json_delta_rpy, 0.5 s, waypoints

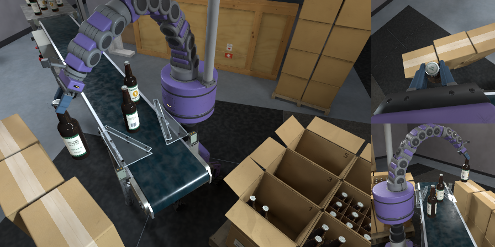R 712 220 1366, 66 4 -75, 8 -100 1, 33. Base. Camera 693 988 1875, -41 -60 -69, -83 56 0

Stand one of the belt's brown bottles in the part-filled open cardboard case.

{"arm": {"position": {"x": -56.7, "y": 117.3, "z": 0.4}, "rotation": {"roll": 0.2, "pitch": -0.2, "yaw": 9.5}, "grip": 0.00}}
